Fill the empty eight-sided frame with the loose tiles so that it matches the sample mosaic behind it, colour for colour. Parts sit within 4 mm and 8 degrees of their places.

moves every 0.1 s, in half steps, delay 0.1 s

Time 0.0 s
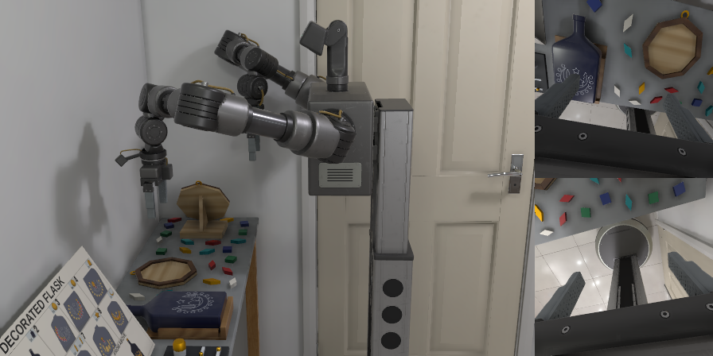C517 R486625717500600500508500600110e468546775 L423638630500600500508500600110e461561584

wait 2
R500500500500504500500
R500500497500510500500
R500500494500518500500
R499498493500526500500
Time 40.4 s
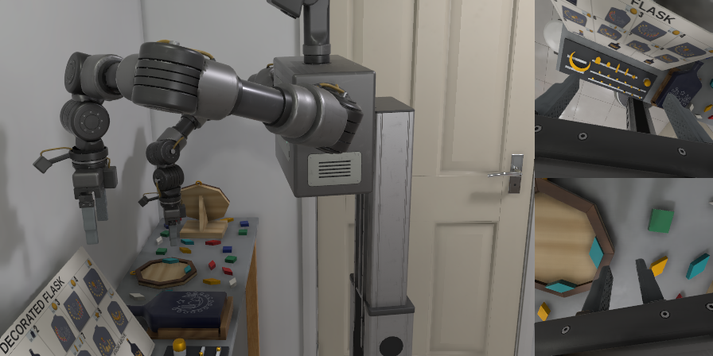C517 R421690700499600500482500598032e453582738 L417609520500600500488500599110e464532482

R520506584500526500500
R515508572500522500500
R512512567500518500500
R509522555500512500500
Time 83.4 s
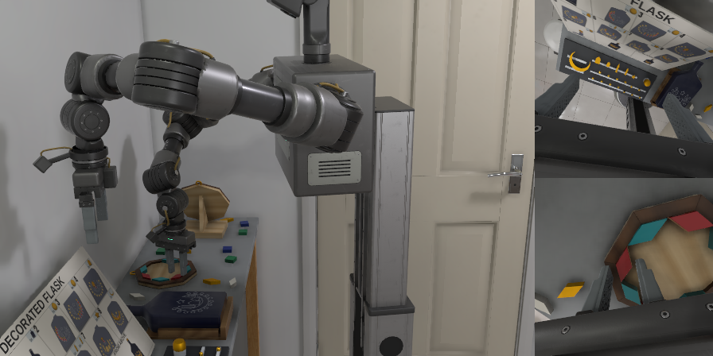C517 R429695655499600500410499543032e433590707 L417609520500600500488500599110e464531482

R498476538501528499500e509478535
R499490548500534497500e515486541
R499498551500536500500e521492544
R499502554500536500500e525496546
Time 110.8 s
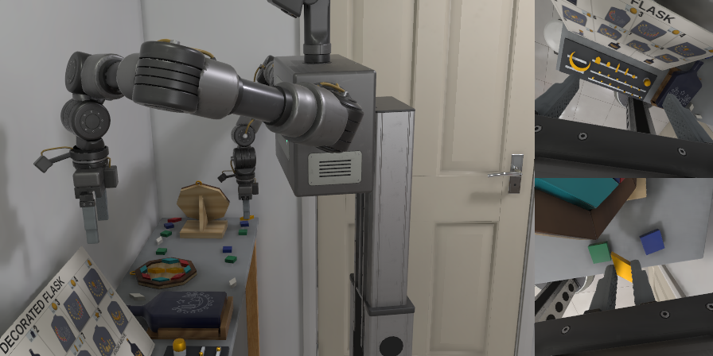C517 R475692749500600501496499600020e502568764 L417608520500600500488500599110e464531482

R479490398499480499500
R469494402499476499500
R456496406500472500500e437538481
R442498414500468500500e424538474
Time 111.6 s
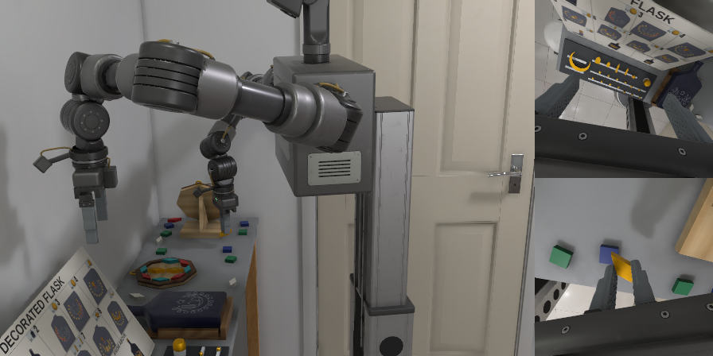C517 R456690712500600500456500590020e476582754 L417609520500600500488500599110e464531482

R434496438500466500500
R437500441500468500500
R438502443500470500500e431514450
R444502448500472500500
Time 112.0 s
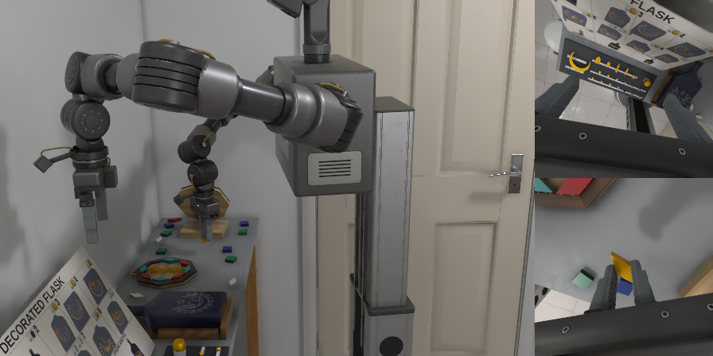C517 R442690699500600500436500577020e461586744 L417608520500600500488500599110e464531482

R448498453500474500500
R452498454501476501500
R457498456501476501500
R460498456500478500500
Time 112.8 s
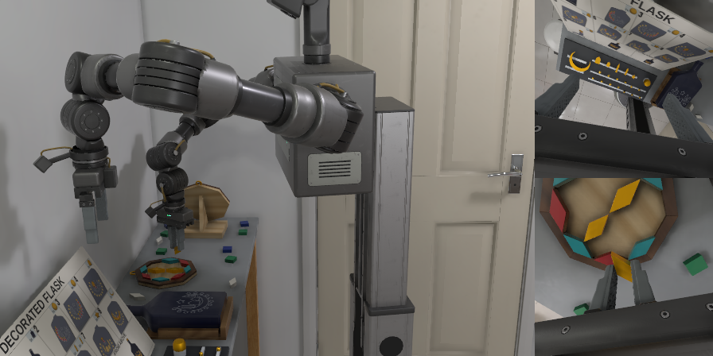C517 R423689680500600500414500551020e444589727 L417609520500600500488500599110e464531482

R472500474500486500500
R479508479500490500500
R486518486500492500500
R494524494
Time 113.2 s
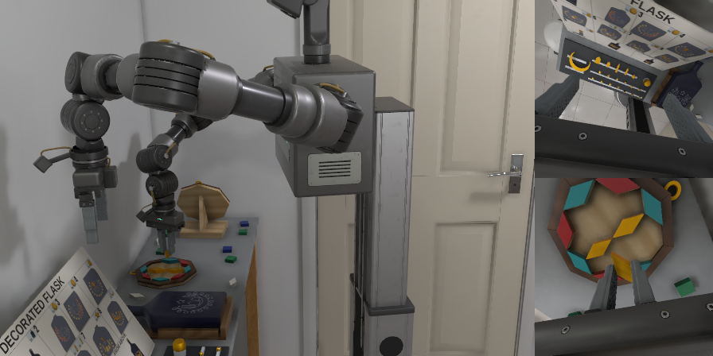C517 R418691675500600500410500543020e441591721 L417608520500600500488500599110e464531482

R499522499e497508491
R500520500e500504494
R500514500
R501510501
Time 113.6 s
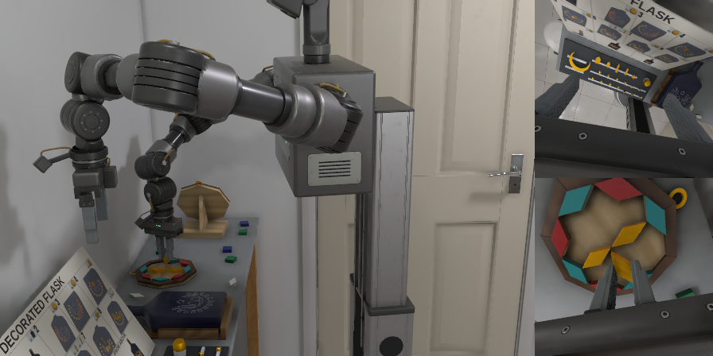C517 R417695674500600500409500542020e440592719 L417608520500600500488500599110e463531482

R500506500
R500502500
hold
hold
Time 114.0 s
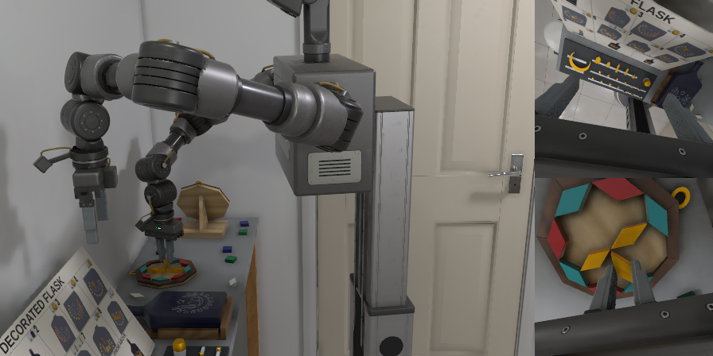C517 R417696674500600500409500542020e441593719 L417609520500600500488500599110e464531482

R501502501
R501504501
R500508500
R500508500
R501508499
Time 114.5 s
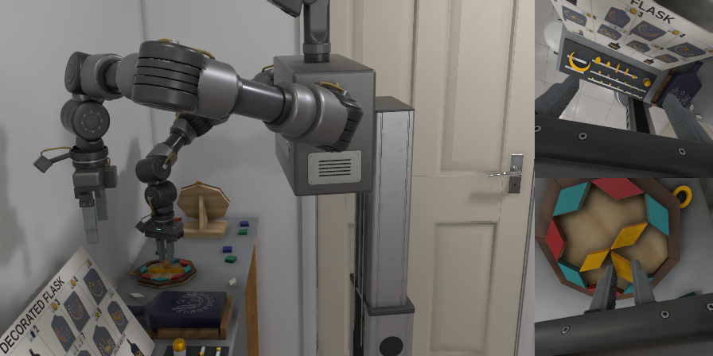C517 R417698674500600500409500542020e441594719 L417608520500600500488500599110e464531482

R501506499
R501504499
R500502500
R500502500
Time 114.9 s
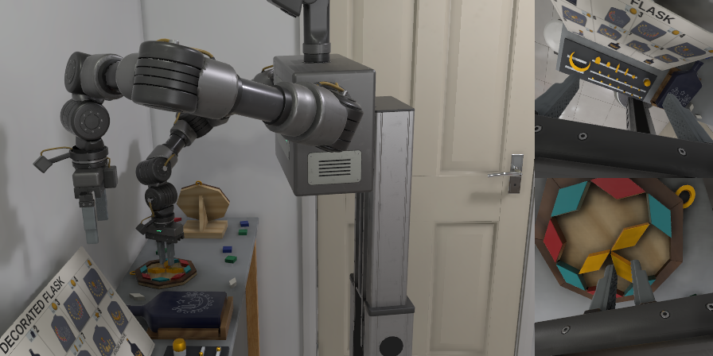C517 R417699674500600500409500542020e441594719 L417608520500600500488500599110e464531482

hold
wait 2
R500502500500502500500
R500504500
R501504499
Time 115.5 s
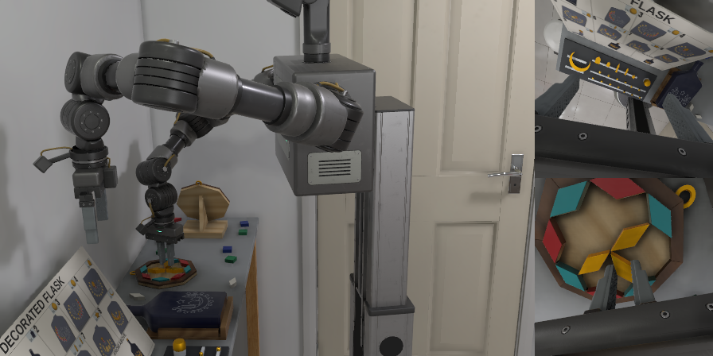C517 R417699674500600500409500542020e441595718 L417608520500600500488500599110e464531482

R500504497
hold
hold
hold
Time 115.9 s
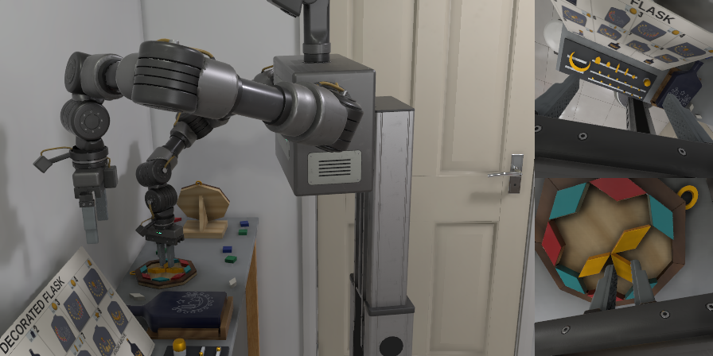C517 R417700674500600500409500542020e441595718 L417608520500600500488500599110e464531482

R500500503500500500514
R501500501500500500506
R500500500
hold
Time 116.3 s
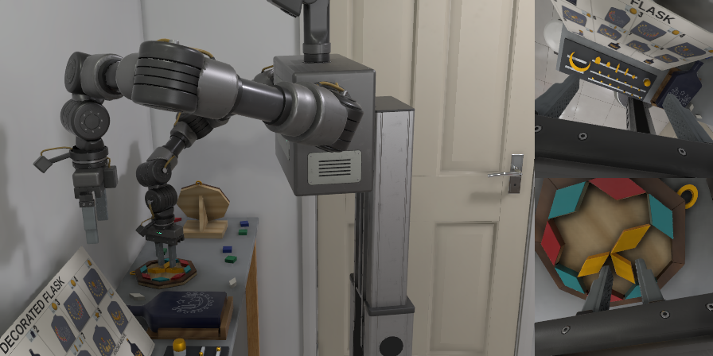C517 R417700674500600500409500542026e441595718 L417608520500600500488500599110e464531482

hold
hold
R500492500
R500484500
R499478501
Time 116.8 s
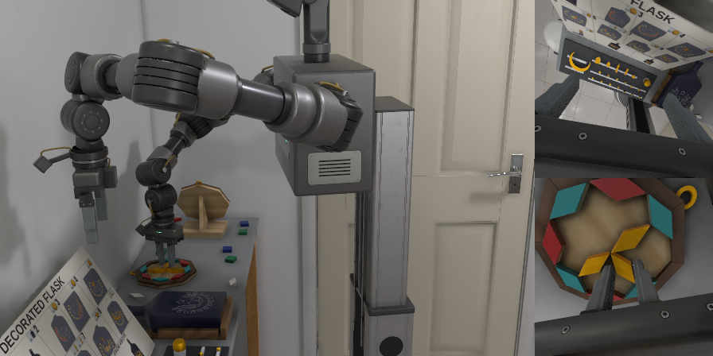C517 R417698674500600500409500542026e441594718 L417608520500600500488500599110e464531482

R501480501
R501488501
hold
hold
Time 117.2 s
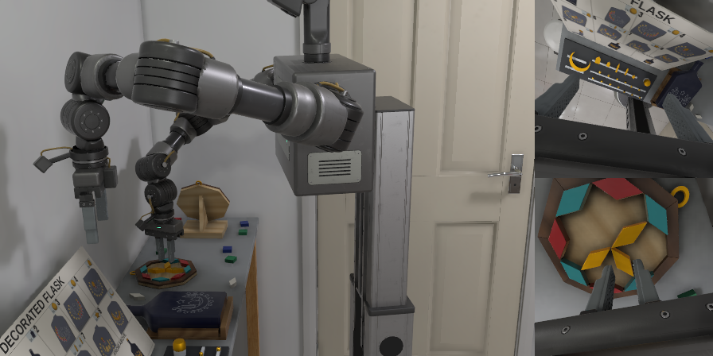C517 R417696674500600500409500542026e441593719 L417608520500600500488500599110e464531482

hold
R500492500500500500515
R503484503
R514476511500496500500
R531474523500492500500
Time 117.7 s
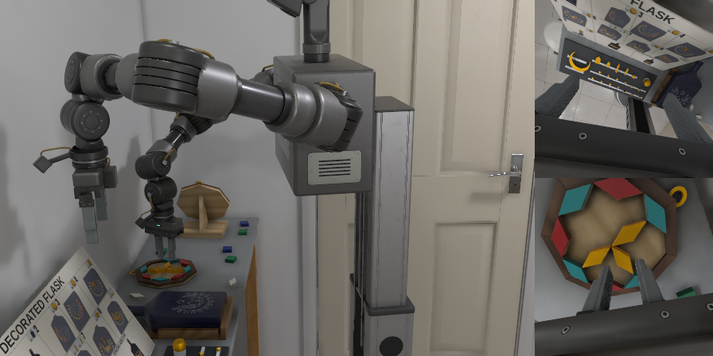C517 R418693675500600500409500542041e441591721 L417609520500600500488500599110e464531482

R550482537500486500500
R564494552500482500500
R576500560500478500500e549486564
R580502565500476500500e556484566
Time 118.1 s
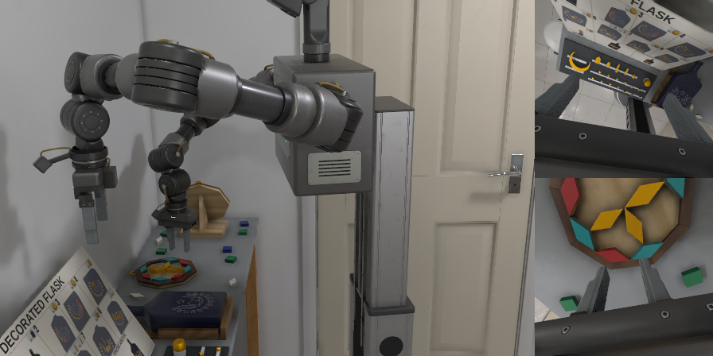C517 R431691685500600500405500530041e449588733 L417609520500600500488500599110e464531482

R580500562500476500500
R577500559500478500500
R574500556500480500500
R570500555499480499500
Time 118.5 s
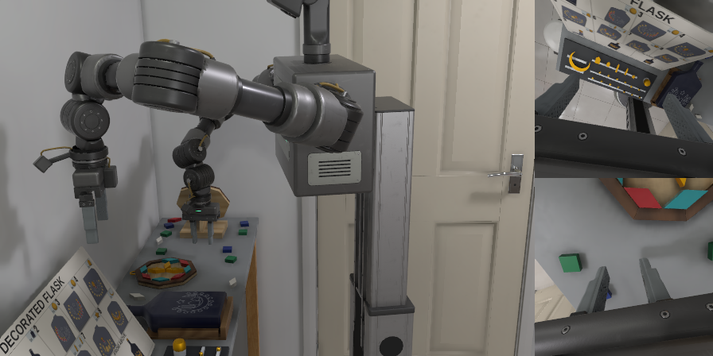C517 R447691698499600500401499514041e463585745 L417608520500600500488500599110e464531482

R562500549499482499500
R553504543500484500500
R542516537500488500500
R529528527500492500500
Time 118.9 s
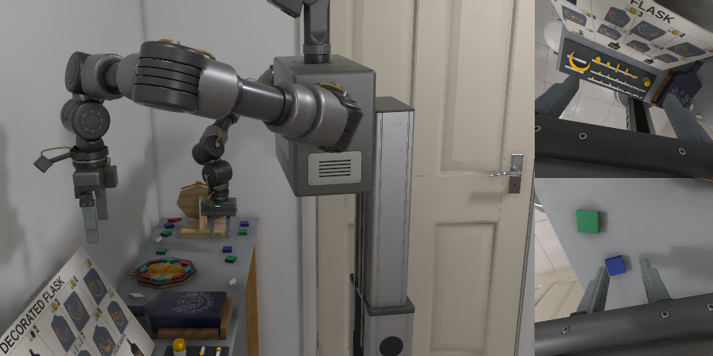C517 R458692707500600500400500502041e474583753 L417608520500600500488500599110e464531482

R517536514500494500500
R508538506
R501532501
R500524500
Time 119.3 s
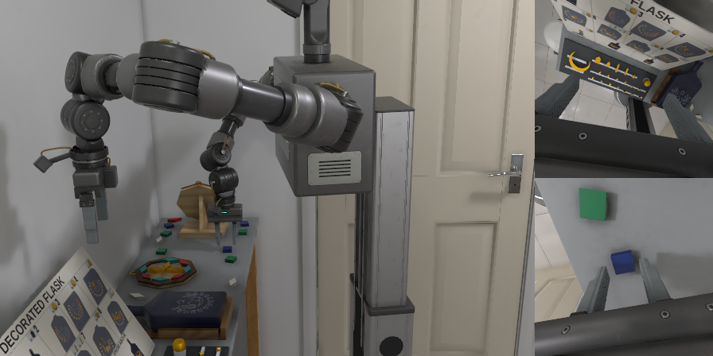C517 R461699709500600500400500499041e475586753 L417608520500600500488500599110e464531482

R500516500
R500510500e492502494
hold
hold
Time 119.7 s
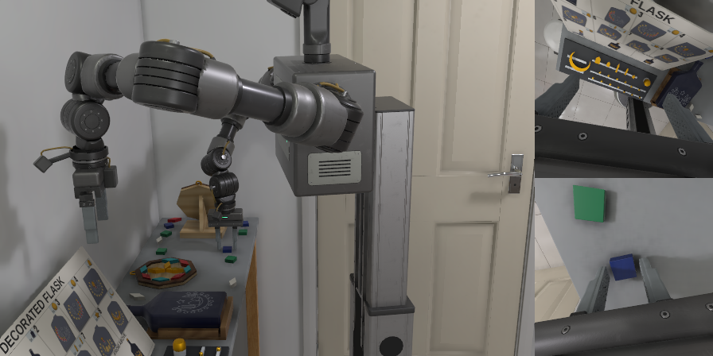C517 R460702709500600500400500499041e474587752 L417608520500600500488500599110e464531482

R500502500
hold
R500500500500500500483
hold
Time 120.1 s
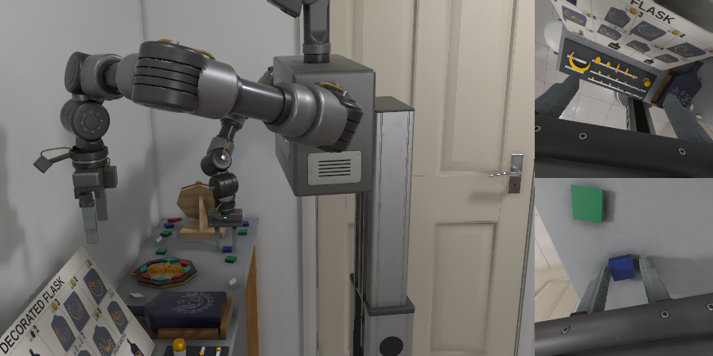C517 R460702709500600500400500499041e474587752 L417608520500600500488500599110e464531482

hold
hold
hold
R501500499500500500495
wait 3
R500492500
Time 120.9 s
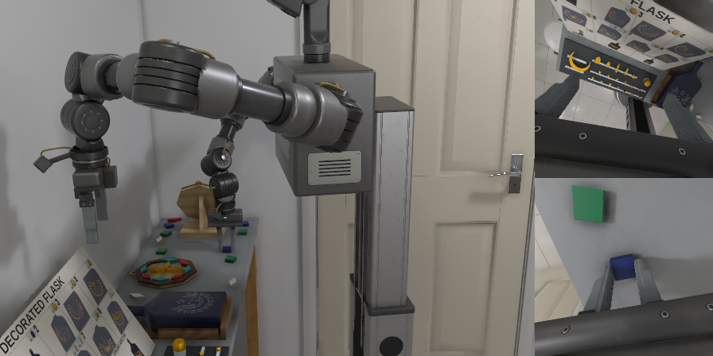C517 R461702709500600500400500499029e474587752 L417608520500600500488500599110e464531482

R500480500
R499464499
R494452494500502500500
R481452474500506500500
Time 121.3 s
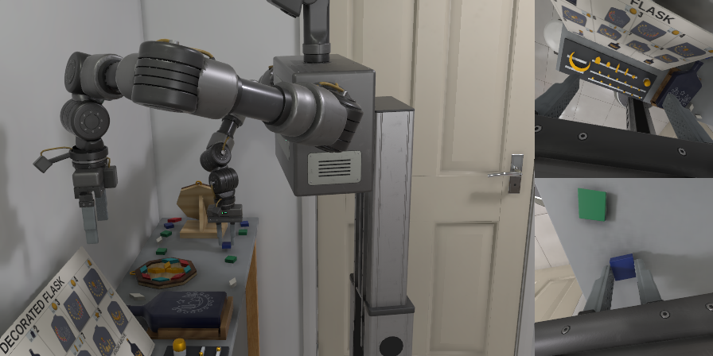C517 R460695708499600500400499500029e475584753 L417608520500600500488500599110e464531482

R465460453500512500500
R451476436501516499500
R443490427501516499500
R444498426501516499500
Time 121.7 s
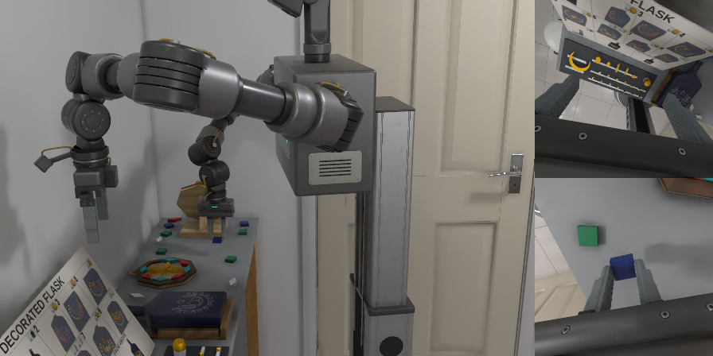C517 R451690697500600500400500510029e464586746 L417608520500600500488500599110e464531482

R449498427500516500500e427514440
R453498432500516500500
R453500434500516500500
R456500437500514500500
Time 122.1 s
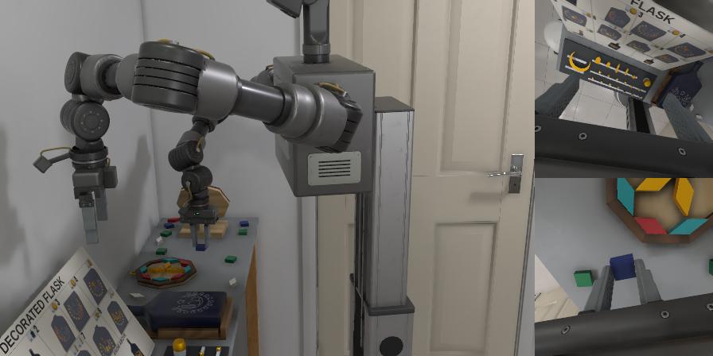C517 R441690682500600500402500522029e450589734 L417608520500600500488500599110e464531482

R458500440500514500500
R461500443500512500500
R464500446499512501500
R468498453499512501500
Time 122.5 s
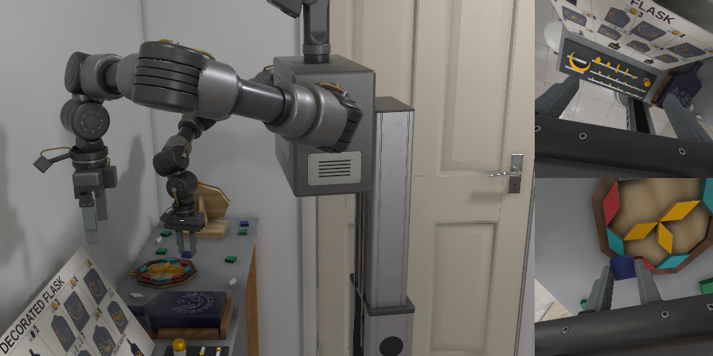C517 R432690670500600500405500531029e442591722 L417609520500600500488500599110e464531482

R469498457500510500500
R469498460500508500500
R472498463501508501500
R475500466500508500500
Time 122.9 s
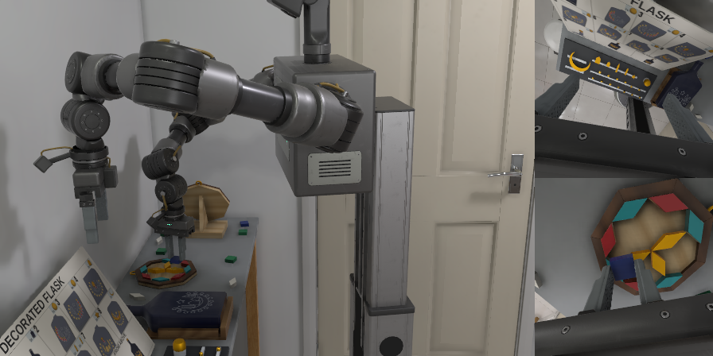C517 R426689661500600500407500537029e437592714 L417608520500600500488500599110e464531482

R478502469500508500500
R482510479
R489518486501504501500e492506480
R494522494
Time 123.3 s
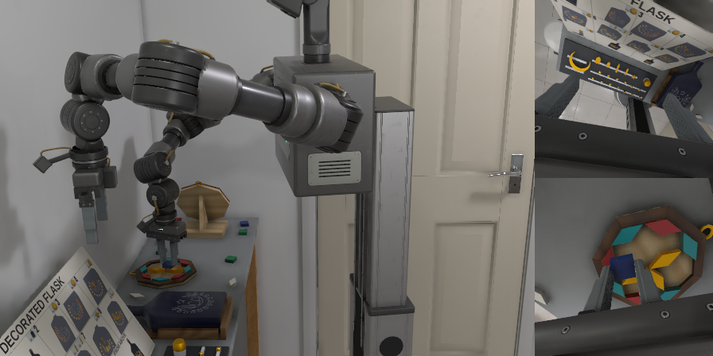C517 R422691656500600501409500541029e435594708 L417609520500600500488500599110e464531482

R497520497499500501500
R500518500
R501514501
R500508500
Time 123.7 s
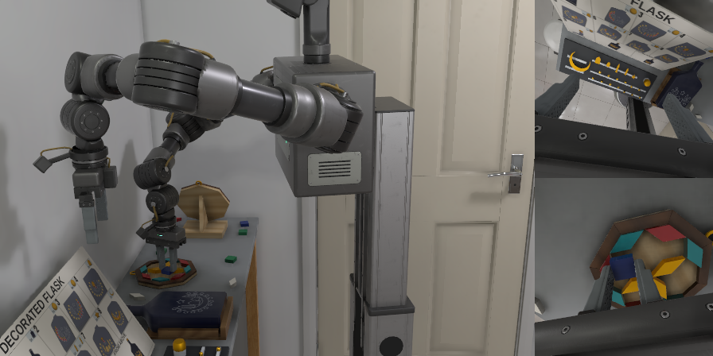C517 R422695656499600500409500541029e435596707 L417608520500600500488500599110e464531482

R500506500
hold
hold
hold
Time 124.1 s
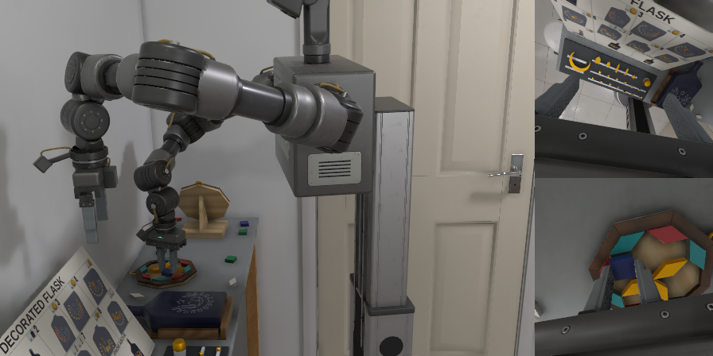C517 R422696656499600500409499541029e435596707 L417609520500600500488500599110e464531482

R500502500500502500500
R500504500
R501506499
R501506499
R500506500
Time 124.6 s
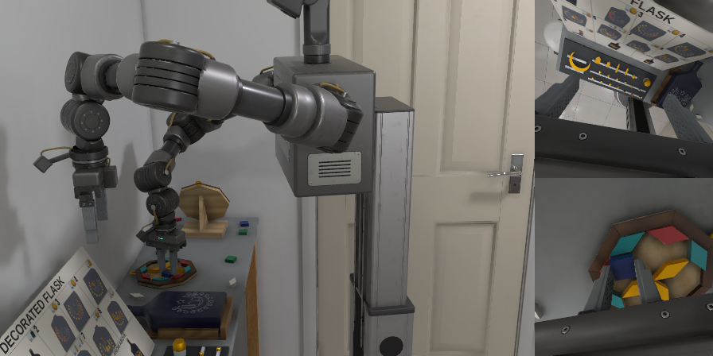C517 R422697656499600500409499542029e435597707 L417608520500600500488500599110e464531482

R500506500
R501506499
R501506499
R500504497
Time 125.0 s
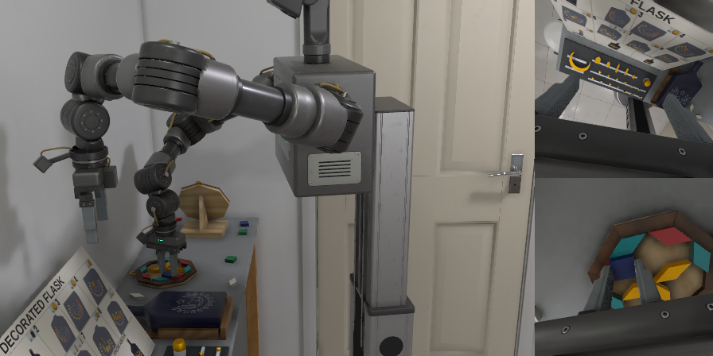C517 R422699656499600500409499542029e435598706 L417608520500600500488500599110e464531482

R500504497
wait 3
R501498499
hold
R503498497
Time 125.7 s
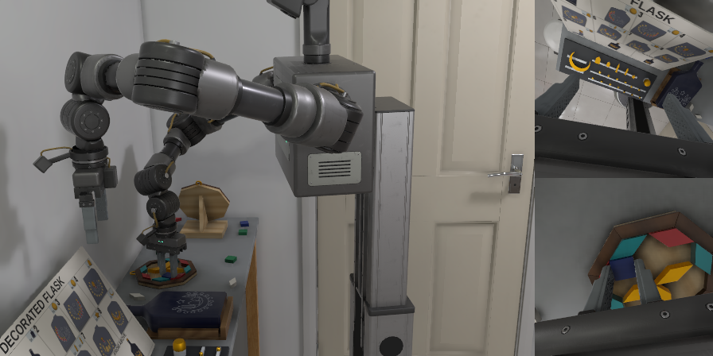C517 R422699655499600500409499542029e435598706 L417609520500600500488500599110e464531482

hold
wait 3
R500498500500500500515
R500498500500500500509
hold
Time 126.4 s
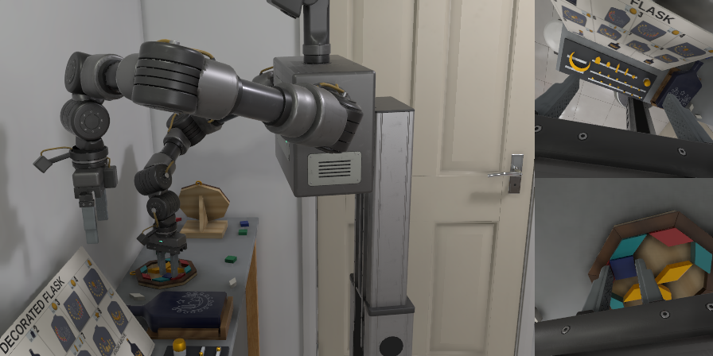C517 R422699655499600500409499542044e435598706 L417608520500600500488500599110e464531482

hold
hold
hold
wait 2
R501492499500500500503
